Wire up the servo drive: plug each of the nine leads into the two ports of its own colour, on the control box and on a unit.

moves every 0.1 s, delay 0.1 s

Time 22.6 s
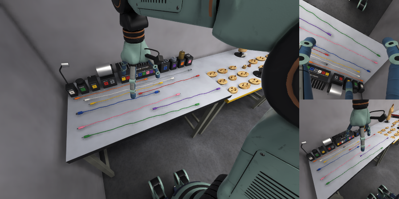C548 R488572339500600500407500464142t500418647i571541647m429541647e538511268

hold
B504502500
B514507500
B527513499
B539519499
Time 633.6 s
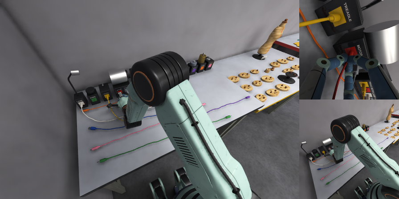C548 R454638382460524588563437546001t500489647i503501643m490505647e505544304

Rt500510495i516511508m514496493
R497502508t500511495i515511508m515494492
hold
R497499508
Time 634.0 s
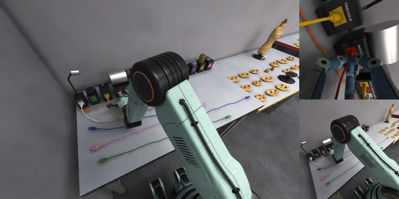C548 R454639382460524588563437546000t500492646i505503643m493507646e505544305

R497498508t500500501i501500504m500495501
R498499509i499498502m501492500
R499501509t500501501i497497502m502489500
R499503509t500505499i499499503m505489498
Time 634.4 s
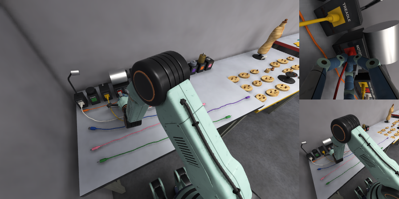C548 R454638382460524588563437546001t500489648i503500643m491505648e506543304

R498505509t500509497i500503504m507490496
R496505508t500513493i504508505m509493493
R495505508
R494503508
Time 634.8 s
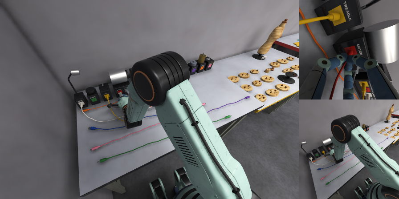C548 R454638382460524588563437546000t500489648i502500644m490504649e505544305

R494502508
R495501508
R496500509
R497499509
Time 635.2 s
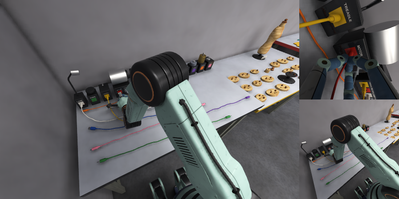C548 R454638382460524588563437546000t500491647i501501643m489505648e505544304

R498499510
R499500510
R499501510
R499503510
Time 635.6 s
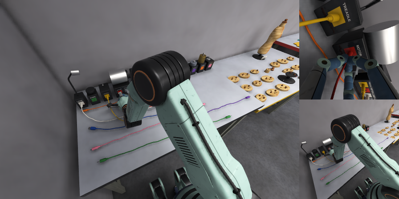C548 R454638382460524588563437546000t500491647i501500643m489504648e506543304

R498504510
R497505509
R496505509
R495503509
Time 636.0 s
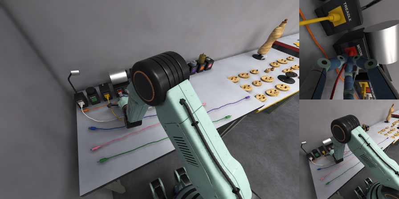C548 R454638382460524588563437546000t500491647i501500643m489504648e506544305

R494502509t500502499i511507506m507499497
R494501509t500503499i516510509m511499496
Rt500504498i520511509m514498493
R496501510t500505498m517496491
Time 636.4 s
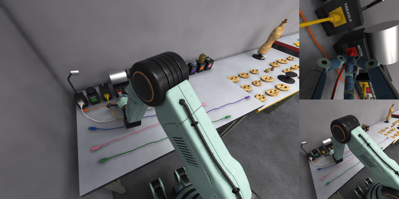C548 R454638382460524588563437546000t500491647i501501642m490506648e505544305

R497501510t500506498i520511509m519494490
Rt500507497i520510509m518492490
hold
hold
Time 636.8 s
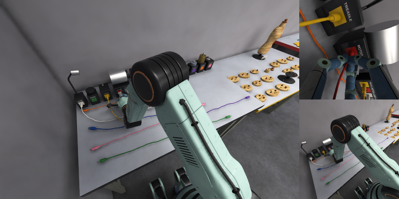C548 R454639382460524588563438546000t500491647i503502642m493508647e505544305

R497500509t500501499i504502505m499495500
Ri503501504m499492499
R497500508t500503498i502501504m499489499
R497500507t500506497i505504505m500488498
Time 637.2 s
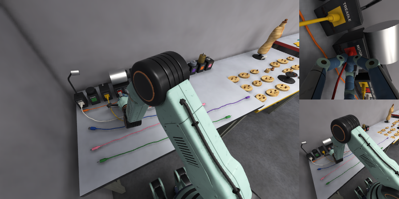C548 R454638382460524588563437546000t500489647i502500642m492506647e505544305

R496500507t500509496i507507506m502487497
R495500507t500512495i510510507m504487496
R496499507
hold
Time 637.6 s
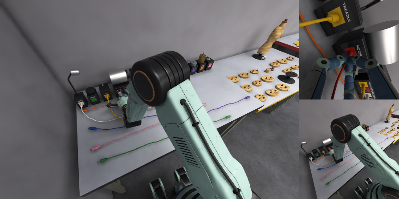C548 R454638382460524588563437546000t500490647i501500642m491505648e505543304

R498500508
R499501509
R497502508
R496502508t500503498i510507506m504499497
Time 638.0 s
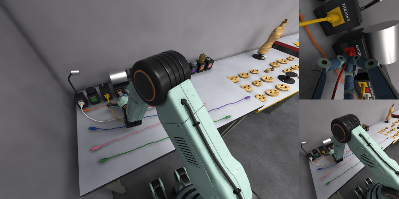C548 R454638382460524588563437546000t500490647i501501643m491505648e506543304

R496502508t500505498i514509508m506498496
Rt500506497i517510509m508497495
Rt500508496i519511509m509495494
Rt500509495i520512509m510492493
Rt500510495i520511509m511490493
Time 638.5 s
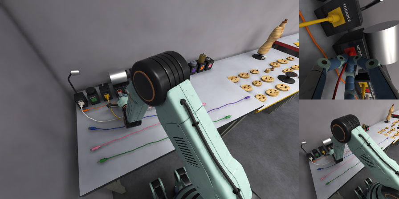C548 R454638382460524588563437546000t500491647i502502642m492507647e506543304

R498501506
R499502504
R499502502
R500502501
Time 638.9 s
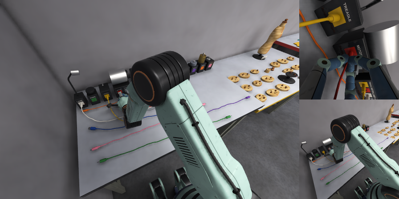C548 R454638381460524588563437546000t500492647i503503643m493508647e506543304

R500502501
hold
hold
Rt500490500i509505501m496502500
Rt500489497i509505499m493504500
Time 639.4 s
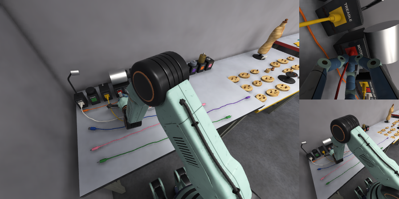C548 R454638381460524588563437546000t500492647i504504643m494508647e505544304

Rt500489497m490505500
Rt500493500i510506500m493503501
Rt500499502i509505503m498498500
Rt500502502i506503503m501496500
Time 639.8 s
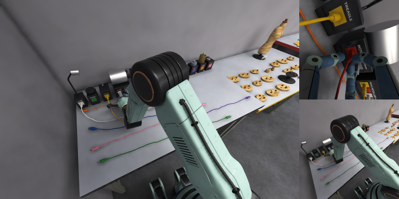C548 R454639381460524588563437546021t500480644i514509643m486512647e506544304

Ri502501503
Rt500502501m501498500
hold
Rm500499500
hold
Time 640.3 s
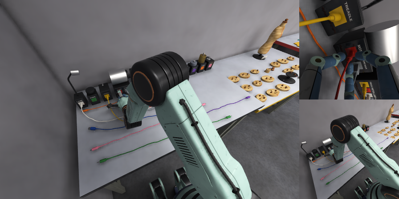C548 R454639381460524588563437546021t500483647i519512647m487508647e506544304

hold
R501500499500500501500
R501500498500500503500
R502500498501501505500
R503501497502501507500
R502502496502501508500
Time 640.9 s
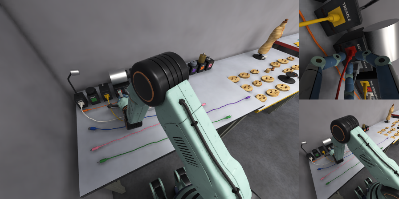C548 R455639381460522589566440545021t500483647i519512647m487508647e505544304

R502501497502501507500
R501501498502501505500
hold
R500500500501500501500
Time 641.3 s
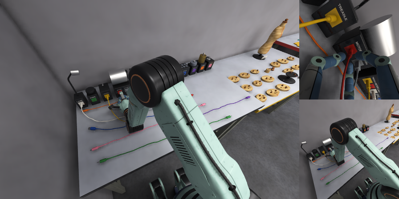C548 R456639379459515590573446542021t500483647i519512647m487508647e504547306

hold
hold
hold
Rt500509500i491494501m506496500
hold
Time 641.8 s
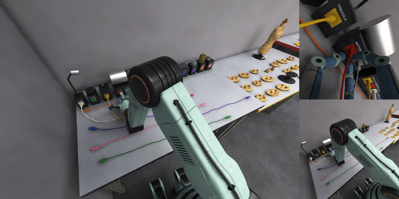C548 R456639379459514590573446542021t500483647i519512647m487508647e503548306

Ri491494500
Ri493496499
Rt500503499
Rt500504498
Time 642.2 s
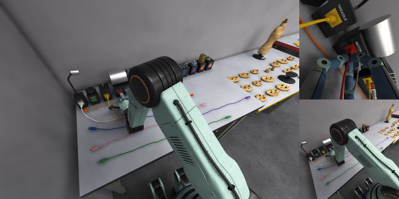C548 R456639379459514590573446542005t500490647i510506647m491505647e503548306

Rt500505497
Rt500506497
Rt500507496i499499499
Ri498498499
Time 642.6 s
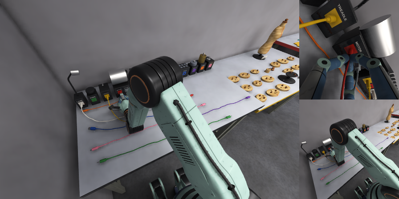C548 R456639379459514590573446542002t500491647i508505647m492505647e503548306

Rt500508496
Ri497497498
Ri496497498
R499499502t500508496i496496498
R498498504t500509496
R497498505m502497499
R496499506
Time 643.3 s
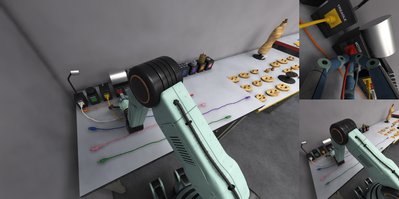C548 R455639380459514590573446542002t500492646i507504647m492506647e503548306

R496500507t500499500i500499500m502497499
R496500509m503495498
Rt500498501m505493497
R498500506m507493496
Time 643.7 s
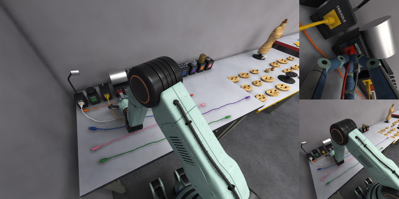C548 R454638381459514590573446542003t500491647i507504647m491505648e503548307

Rt500503499m510494495
Rt500506498i499502500m511495494
R498501505
R498502505
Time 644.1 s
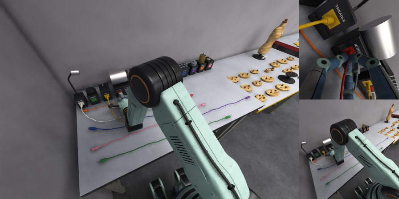C548 R454638381459514590573446542003t500489648i508503646m491503647e503548307

R497502505
hold
R496501504t500503499i498501501m502501500
Rt500504497i497501501m503501499
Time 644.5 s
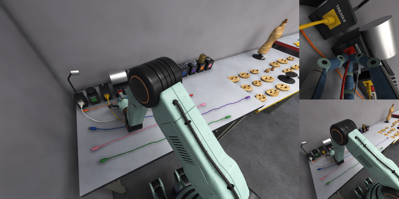C548 R454639381459514590573446542003t500490648i508504646m492504647e503548307

R496500505t500506496i496501501m504500498
R497499505t500506495i497501501m507499497
R498499506t500507496m509497496
Rt500508497i499500502m513496495
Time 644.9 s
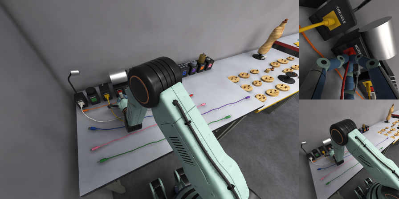C548 R454638381459514590573446542003t500491646i506504646m490506648e503548307

R499500507
R500501507
R499502508t500501500i502500499m504498498
Rt500502499i503501498m506497496
R498503507t500503499i505503499m508496495
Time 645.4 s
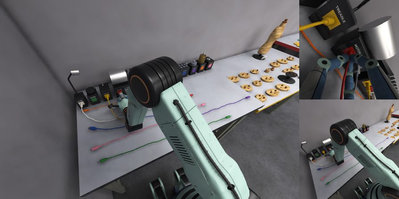C548 R454638381459514590573446542002t500491647i506503647m491505648e503548307

R497503506t500506497i503503499m509496494
R496501505t500507497i501503501m510496495
R496500505t500508497i499503503m511495495
R496499505
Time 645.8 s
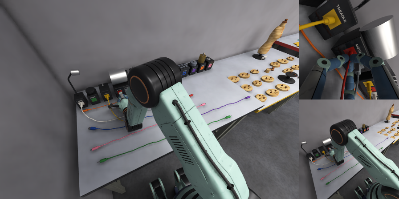C548 R454639382459514590573446542003t500491647i509505644m492505646e503549307

R497498506t500501500i497498502m501497500
R498499507t500500499i496496501m503496499
Ri495495500m505494498
R498501507t500503497i495497501m508494497
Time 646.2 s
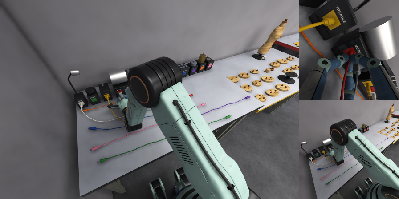C548 R454638382459514590573446542003t500490648i507503646m490505648e503548307

Rt500506496i497499501m511495496
Rt500510495i498501501m514496494
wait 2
R497502506t500504500i501503500m503501498
R499502504t500506499i502504499m505501496
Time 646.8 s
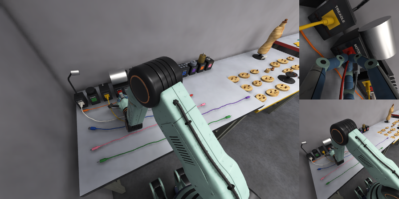C548 R454638382459514590573446542002t500489647i506502647m491504648e503548307

R500502501t500508498m506501495
R501501499t500510497m509500494
R501500499t500510496m510497494
Rt500508495i501501500m512493495
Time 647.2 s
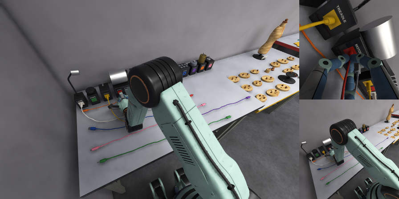C548 R454639381459514590573446542003t500493648i508506646m491508646e503548306

hold
hold
Rt500485500i509505499m494504499
Rt500488498i508506499m491505499
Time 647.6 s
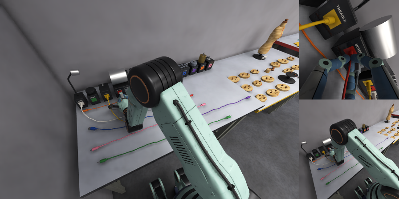C548 R455639381459514590573446542003t500493647i510507646m493508647e503548306

Rt500488497i508506498
Rt500495501i506503501m494502501
Rt500500502m499498501
Rt500502502i502499502m501496501
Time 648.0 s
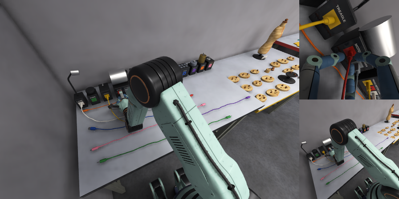C548 R455639381459514590573446542025t500480644i518512645m485512646e503548306

Rt500503500
Rt500502500
hold
hold
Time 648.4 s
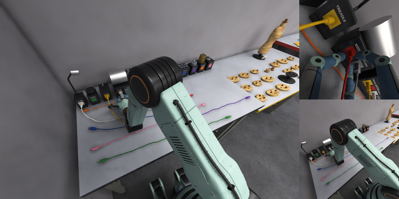C548 R455639381459514590573446542022t500483647i520512647m486508647e503548306

Rt500498500m497501500
hold
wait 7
R500498499
R500495499
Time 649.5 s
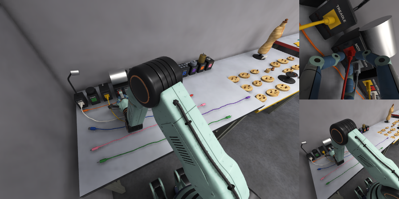C548 R455639381459514590573446542025t500481647i520512647m484509647e503548306

R501492498498501500500
R502489497495503499500
R502486496492506497500
R502484495489509497500
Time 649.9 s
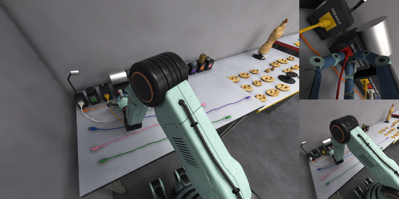C548 R455635380462519591574447542025t500481647i520512647m483509647e505544303

R501486494489510498500
R501487495489512499500
R501489496489513499500
R501490497490513499500
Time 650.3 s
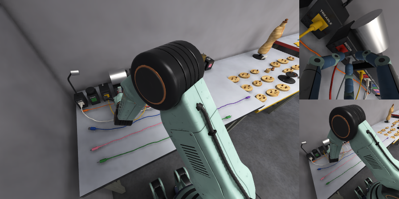C548 R456629377477535591579452538025t500481647i520511647m483509647e508534295

R502491498491513500500
R502493499490513500500
R502494500490513500500
R503495499490513500500
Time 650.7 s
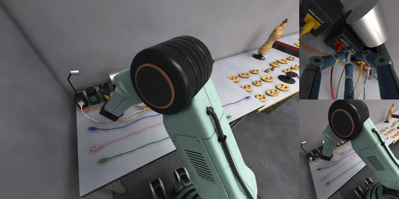C548 R458626377495548588585457529025t500481647i520511647m483509647e509531290

R504496500490513501500
R503496500490514502500
R503497500491513502500
R503498500491513501500
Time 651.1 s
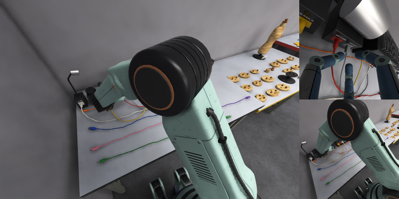C548 R459624376510560579591462517025t500481647i520511647m483509647e508531289

R503498500491513501500
R503498500491512502500
R503498500492510502500
R502499501494508501500
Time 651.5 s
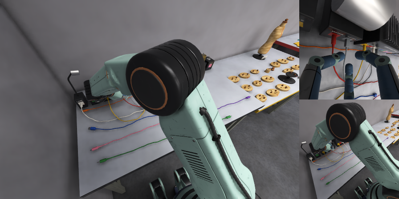C548 R461624376522571567594466505025t500481647i520511647m483509647e507532291

R502500501496506501500
hold
R501499500499501500500
hold
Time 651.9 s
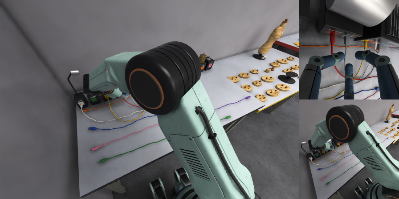C548 R462624376526574562594467500025t500481647i520511647m483509647e506534292

hold
hold
R504500501500502500500
R510499501500504500500
R521498501501506499500
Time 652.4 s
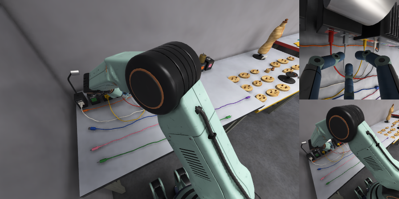C548 R463624376527575561594467498025t500481647i520511647m483509647e506534292

R531498502502509499500
R541499503502512499500
R547499504501514499500
R550500504501515499500
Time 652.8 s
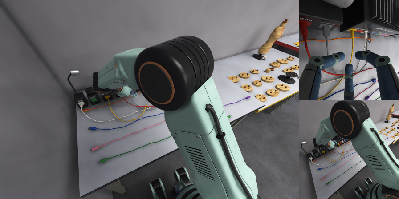C548 R479623377537573558593466484025t500481647i520511647m483509647e510532292

R550501503502515498500
R549501504502514498500
R549501505501513498500
R548501508501511498500
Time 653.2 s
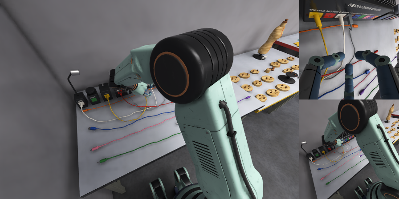C548 R501623379550571550586465463025t500481647i520511647m483509647e517529294

R548503511501510498500
R547505512501510498500
R548507512501510498500
R550509511501510498500
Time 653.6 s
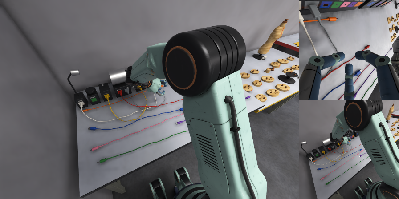C548 R523625383559569542578464450025t500481647i520511647m483509647e522529297

R549511511501510499500
R549512513501509499500
R549511514501508498500
R546511513501506498500
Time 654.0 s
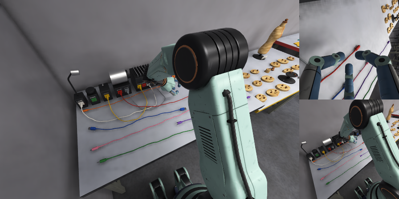C548 R545630388566567534570463438025t500481647i520511647m483509647e527532304

R543512513501505499500
R537512511500505499500
R528509509500504499500
R518506506
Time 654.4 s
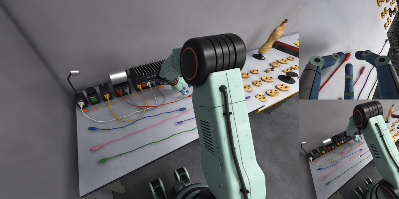C548 R563635393569566528564462433025t500481647i520511647m483509647e533536310

R511503504501501500500
hold
hold
R500500500
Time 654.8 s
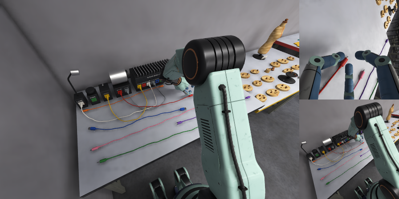C548 R567636395570566528562462432025t500481647i520511647m483509647e535538313

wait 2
R500501500
Re499498503
Re499496505
Re499494506
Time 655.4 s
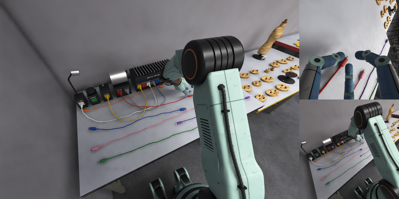C548 R564637397570566528563463432025t500481647i520511647m483509647e532539315

Re498493507
R500501500e498492509
Re498492509
Re498492509
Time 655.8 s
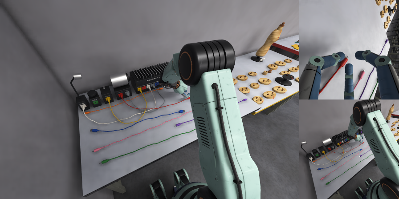C549 R565640396570566528562462431025t500481647i520511647m483509647e533539317

Re498491509
Re498491510
Re498491509
Re498492508
